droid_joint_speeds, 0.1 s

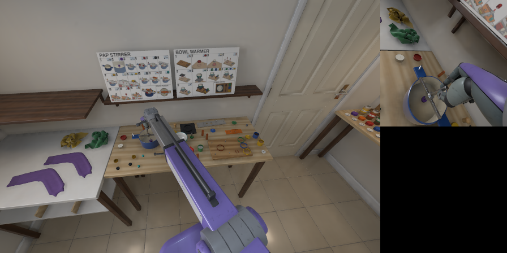R joints -5 87 193 6 -48 -10, 833 95 175, 3 1 -100, 98 21 3, 0, tips 15 41 122, 16 61 122, 7 32 71, -8 28 65, -17 31 56. Torso joints 708. Base. Camera 32 136 892, 66 -31 -69, -43 -90 0

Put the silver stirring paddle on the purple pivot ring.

[0.04, 0.00, 0.040, 0.03, 0.01, -0.07, 1.00, 0.000, 0.000, 0.000, 0.000, 0.000, 0.000, 0.000, 0.000, 0.000, 0.000, 0.000, 0.000, 0.000, 0.000, 0.000, 0.000, 0.000, 0.000, 0.00]
